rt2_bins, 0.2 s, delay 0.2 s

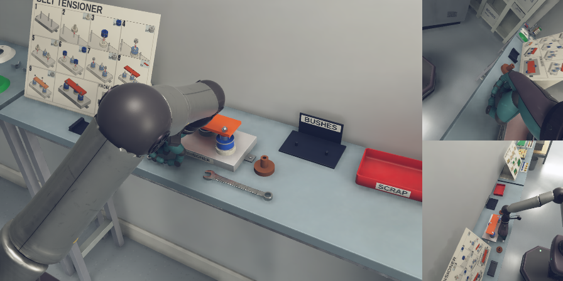R 528 40 881, 0 0 -100, -14 99 0, 2, tips 18 34 106, 18 58 108, 7 44 68, -10 40 61, -21 40 55. Base. Camera -100 -523 1641, 64 43 -64, 52 -85 -6

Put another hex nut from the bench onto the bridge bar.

0 128 128 130 128 128 128 255 128 128 128 128 128 128 128 128 127 128 128 128 128 128 127 128 128 128
